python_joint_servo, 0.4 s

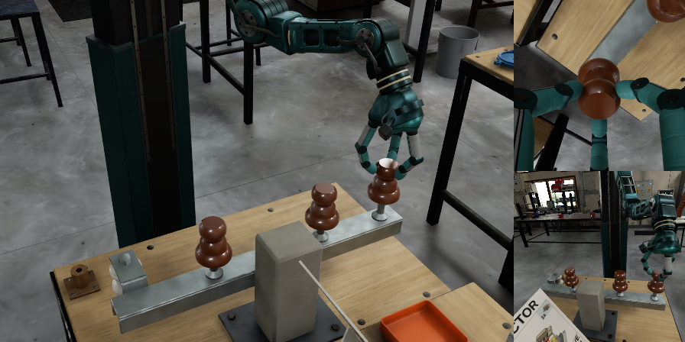R joints -1 33 71 -9 -65 -168, 631 -9 252, 1 -1 -100, -98 19 -1, 40, tips 0 -29 151, 24 14 151, -24 14 151. Torso joints 823. Base. Camera 1074 -874 878, -55 62 -56, 74 67 1
arm.servo_j([-0.015, 0.578, 1.245, -0.155, -1.128, -2.928])
arm.gripper.move(0.040)
arm.move_thumb(0.000, -0.029, 0.151)
arm.move_index(0.024, 0.014, 0.151)
arm.move_middle(-0.024, 0.014, 0.151)
torso.move(0.823)
base.move(0.000, 0.000, 0.000)

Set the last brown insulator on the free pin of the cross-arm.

arm.servo_j([-0.030, 0.577, 1.247, -0.214, -1.136, -2.850])
arm.gripper.move(0.025)
arm.move_thumb(0.000, -0.010, 0.144)
arm.move_index(0.000, -0.001, 0.138)
arm.move_middle(-0.001, -0.001, 0.139)
